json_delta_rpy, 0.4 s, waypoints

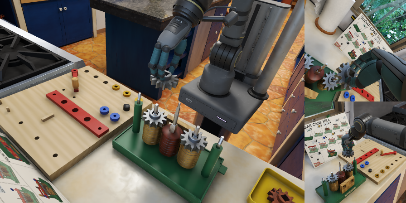R 514 40 248, 2 -1 -100, 100 -4 2, 23, tips 12 18 105, 18 54 106, 4 54 106. Base. Camera 846 267 471, -63 -48 -61, -67 74 11

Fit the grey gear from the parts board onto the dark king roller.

{"arm": {"position": {"x": 3.0, "y": 47.8, "z": -3.0}, "rotation": {"roll": 0.0, "pitch": -0.1, "yaw": 0.1}, "grip": 0.10, "thumb": {"thumb_x": 2.1, "thumb_y": 20.1, "thumb_z": -5.1}, "index": {"index_x": -0.9, "index_y": -12.6, "index_z": -4.1}, "middle": {"middle_x": 0.3, "middle_y": -7.9, "middle_z": -3.0}}, "base": {"forward": 0.2, "left": 0.0, "turn_left": 0.0}}
